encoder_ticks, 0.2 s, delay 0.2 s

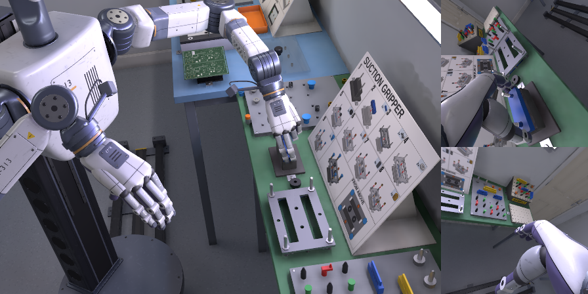R joints 89 63 -55 123 77 -99 54, 478 -262 1129, 0 0 -100, 100 0 0, 96, tips 15 -12 123, 21 106 124, 4 106 125, -13 107 122, -28 104 102. L joints 64 64 -72 110 73 -50 -14, 547 245 877, 18 14 -97, -56 83 2, 85, tips 15 4 124, 24 -96 125, 6 -96 125, -10 -43 56, -22 -41 51. Torso joints 655. Base. Camera 934 -709 1754, -40 65 -64, 89 45 -10
3061,2765,1426,3447,2919,920,2658,96,15,-12,123,21,106,124,4,106,125,-13,107,122,-28,104,102,2774,2774,1225,3295,2878,1477,1884,85,15,4,124,24,-96,125,6,-96,125,-10,-43,56,-22,-41,51,655,0,0,2048

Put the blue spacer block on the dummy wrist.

3060,2766,1426,3447,2919,920,2658,96,15,-12,123,21,106,124,4,106,125,-13,107,122,-28,104,102,2774,2774,1224,3296,2876,1477,1885,96,15,13,123,24,-105,125,6,-107,125,-10,-41,59,-22,-41,54,655,0,0,2048
